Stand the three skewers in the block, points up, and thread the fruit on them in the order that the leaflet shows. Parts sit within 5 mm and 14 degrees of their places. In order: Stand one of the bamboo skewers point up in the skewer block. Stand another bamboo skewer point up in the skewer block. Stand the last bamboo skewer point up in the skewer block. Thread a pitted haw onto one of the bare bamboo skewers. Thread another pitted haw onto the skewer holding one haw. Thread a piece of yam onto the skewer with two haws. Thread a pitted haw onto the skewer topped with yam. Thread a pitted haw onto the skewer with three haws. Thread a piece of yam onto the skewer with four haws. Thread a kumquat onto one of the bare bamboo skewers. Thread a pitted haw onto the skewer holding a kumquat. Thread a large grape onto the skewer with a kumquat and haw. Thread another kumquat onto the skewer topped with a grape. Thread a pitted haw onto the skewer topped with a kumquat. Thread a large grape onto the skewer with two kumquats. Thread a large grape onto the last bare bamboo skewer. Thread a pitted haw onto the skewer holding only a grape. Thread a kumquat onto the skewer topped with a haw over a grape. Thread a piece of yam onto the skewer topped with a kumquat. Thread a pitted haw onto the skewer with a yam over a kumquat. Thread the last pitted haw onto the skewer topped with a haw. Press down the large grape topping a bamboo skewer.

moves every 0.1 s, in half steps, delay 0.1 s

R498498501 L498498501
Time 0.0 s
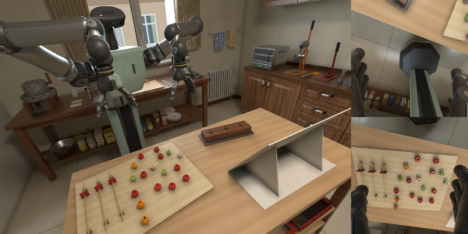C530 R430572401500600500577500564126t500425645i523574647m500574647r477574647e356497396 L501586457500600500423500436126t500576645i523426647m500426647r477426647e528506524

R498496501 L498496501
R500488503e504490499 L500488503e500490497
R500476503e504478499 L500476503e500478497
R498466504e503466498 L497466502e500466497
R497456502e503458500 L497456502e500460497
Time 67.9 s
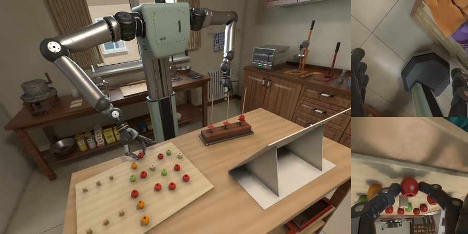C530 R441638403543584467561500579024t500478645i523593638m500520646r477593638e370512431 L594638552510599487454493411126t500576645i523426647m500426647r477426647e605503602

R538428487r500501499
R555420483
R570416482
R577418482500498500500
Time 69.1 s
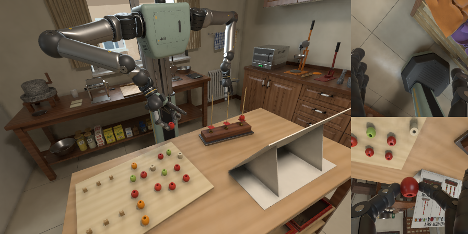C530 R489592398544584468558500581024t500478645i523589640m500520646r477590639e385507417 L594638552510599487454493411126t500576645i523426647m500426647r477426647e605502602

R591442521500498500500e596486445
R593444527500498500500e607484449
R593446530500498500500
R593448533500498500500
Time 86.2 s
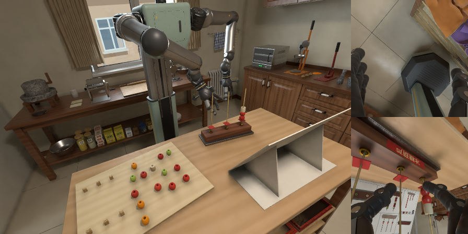C530 R539614448548584474547500588040t500470645i523600632m500528647r477601631e470512410 L594638552510599487454493411126t500576645i523426647m500426647r477426647e605502601

R414510437500494500500e359508456
R416512433500494500500e337524468
R418514429500494500500e334528486
R422514426500494500500e347518500
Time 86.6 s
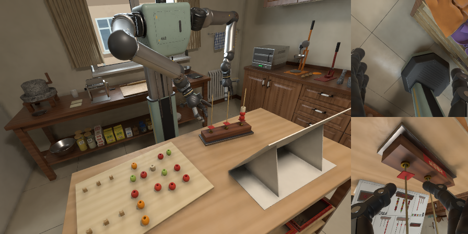C530 R524616436549584475544501590040t500470645i523600632m500528647r477601631e436515403 L594638552510599487454493411126t500576645i523426647m500426647r477426647e605502601

R425514424500492500500e360510514
R428514422500492500500e379500519
R428516422499494498500e391498525
R431516419499494498500e409494526
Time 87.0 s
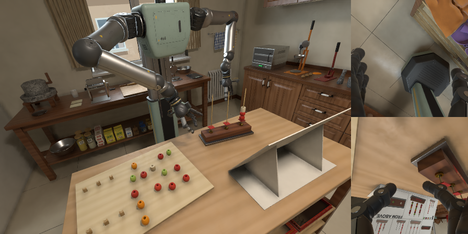C530 R506620417550584478539501592040t500470645i523600632m500528647r477601631e409516407 L594638552510599487454493411126t500576645i523426647m500426647r477426647e605502601

R430518418500494500500e431486522
R434516417500494500500e450484517
R437518417500494500500e462484513
R439518416
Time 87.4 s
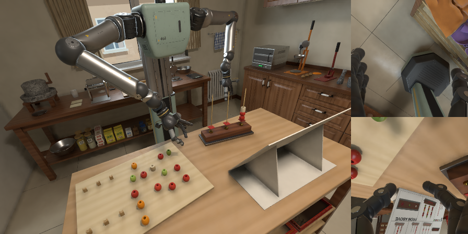C530 R493624401551584480535501594040t500470645i523600632m500528647r477601631e397513411 L594638552510599487454493411126t500576645i523426647m500426647r477426647e605502601

R445518421500498500500
R452518431
R466514448
R479508469
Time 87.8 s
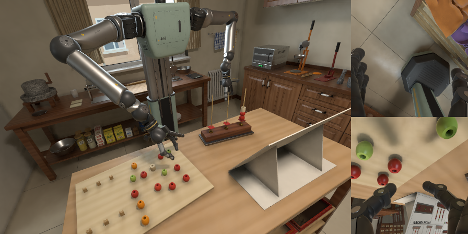C530 R482628384551584481534500594040t500470645i523600632m500528647r477601631e394513413 L594638552510599487454493411126t500576645i523426647m500426647r477426647e605502601

R490502487
R496500498
hold
hold
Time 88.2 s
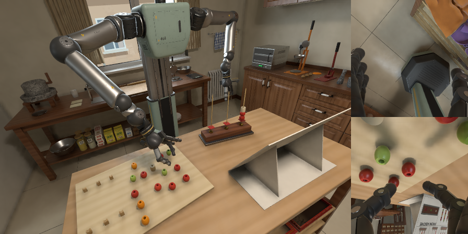C530 R481629381551584481534500594040t500470645i523600632m500528647r477601631e394513413 L594638552510599487454493411126t500576645i523426647m500426647r477426647e605502601

hold
hold
hold
R501500502
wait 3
R509504498
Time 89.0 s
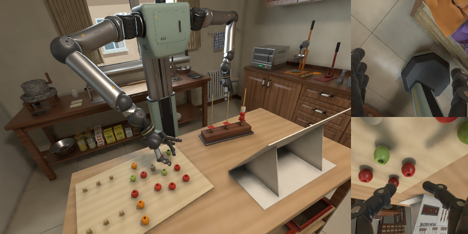C530 R481629381551584481534500594040t500470645i523600632m500528647r477601631e394513412 L594638552510599487454493411126t500576645i523426647m500426647r477426647e605502601

R518516494
R524538492
R521556491t500503500i500503497m500497500r500502498
R514550495t500506500m500494500e538528491
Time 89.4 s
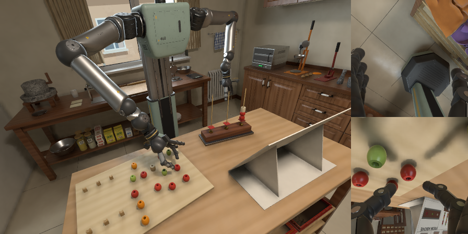C530 R486638379551584481534500594038t500471645i523600632m500527647r477600631e402519410 L594638552510599487454493411126t500576645i523426647m500426647r477426647e605502601

R503534500
R497514502t500506500i500503497m500494500
R498504504t500502499m500498499
Rt500505499i500502498m500493498r500501499
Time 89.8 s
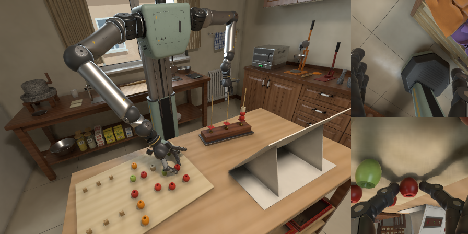C530 R486641379551584481534500594027t500477645i523599632m500521647r477600631e405521410 L594638552510599487454493411126t500576645i523426647m500426647r477426647e605502602

Rt500502500i500503497m500498500r500503498
Rt500502500m500498500
Rt500504499i500501499m500494499r500500499
Ri500499501m500494498r500495504
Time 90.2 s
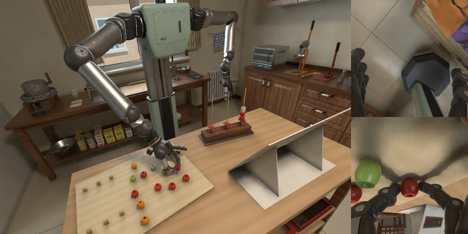C530 R486642379551584481534500594025t500478645i523598633m500520647r477601630e405521410 L594638552510599487454493411126t500576645i523426647m500426647r477426647e605502602

R498496501t500505499i500498502m500493498r500494505
R501486502i500498502r500494505
R509470506i500498502r500494505
R525448513r500493505
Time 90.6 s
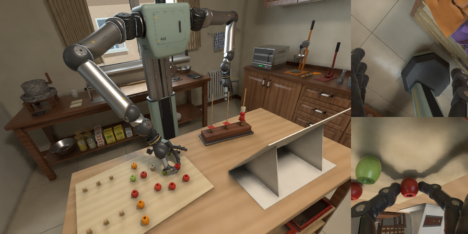C530 R487638380551584481534500594023t500478645i523595636m500520646r477594636e404520410 L594638552510599487454493411126t500576645i523426647m500426647r477426647e605502602

R542430519
R555418523i500499500r500498501
R563414527500502500500i500499501r500498501e513462488
R567418529500504500500i500498502r500498501e526468485
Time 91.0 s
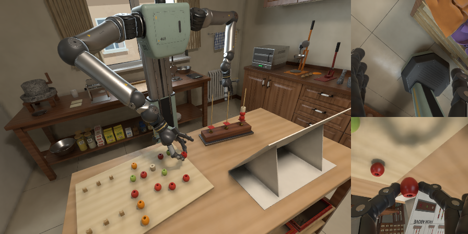C530 R498622384551584481535501594023t500478645i523593637m500520646r477590639e404513408 L594638552510599487454493411126t500576645i523426647m500426647r477426647e605502601

R572418528500506500500i500496502r500497502e532468483
R570422532500506500500i500499500e540470483
R571420534500506500500i500499500
R571420534500506500500i500496502
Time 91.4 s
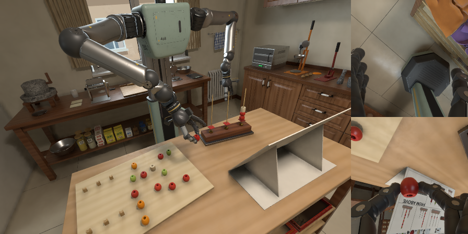C530 R514605391550584478539501592023t500478645i523591638m500520646r477587641e412506405 L594638552510599487454493411126t500576645i523426647m500426647r477426647e605502601

R572422536500506500500
R573424537500506500500
R572428538500506500500e578462486
R573428543500506500500
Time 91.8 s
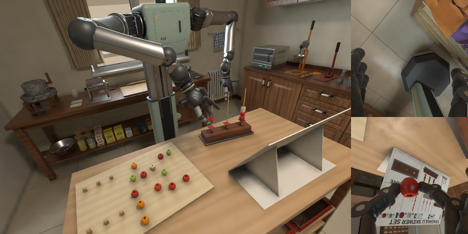C530 R533586400549584476544501590023t500478645i523587640m500520646r477587641e426499402 L594638552510599487454493411126t500576645i523426647m500426647r477426647e605502601

R572430546
R574436552501504502500
R576442553500506500500e603464510
R574454562500506500500e603470517
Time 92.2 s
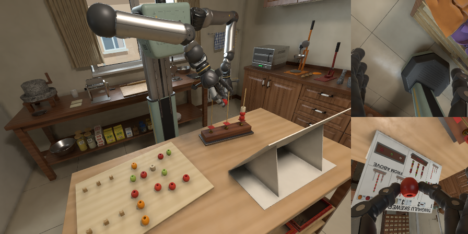C530 R549573411548584474547501588023t500478645i523586640m500520646r477587641e446492402 L594638552510599487454493411126t500576645i523426647m500426647r477426647e605502601

R577462572500506500500e611474527
R574478577500506500500
R574486582500506500500
R571494584500506500500
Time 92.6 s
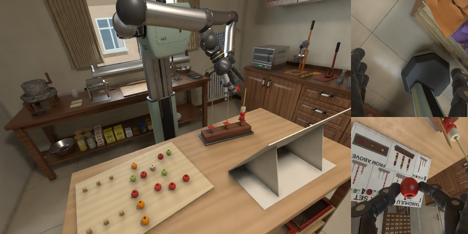C530 R566569428546584472551501586023t500478645i523586640m500520646r477587641e469488409 L595638552510599487454493411126t500576645i523426647m500426647r477426647e605502602

R571496587
R563500580499502498500e591502557
R553500570499502498500e578498556
R539498551
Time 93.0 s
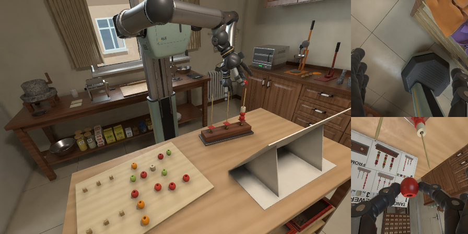C530 R579570443546584471552501585023t500478645i523586640m500520646r477587641e489488421 L595638552510599487454493411126t500576645i523426647m500426647r477426647e605502601

R521498531
R508498514502500499500
hold
hold
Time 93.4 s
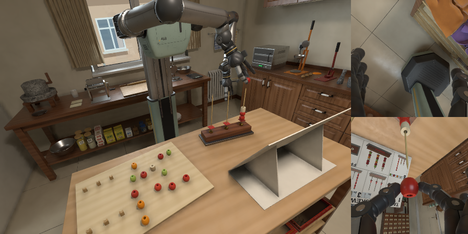C530 R582570447546584471553500585023t500478645i523586640m500520646r477587641e493488424 L594638552510599487454493411126t500576645i523426647m500426647r477426647e605502602

hold
R497498502
hold
hold
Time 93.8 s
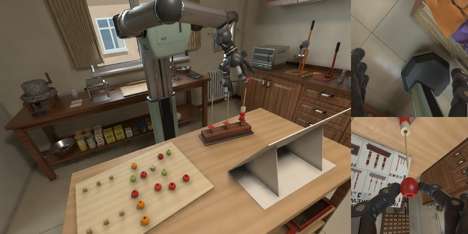C530 R583570447546584471553500585023t500478645i523586640m500520646r477587641e493488424 L595638552510599487454493411126t500576645i523426647m500426647r477426647e605502602

R494498502
hold
hold
hold
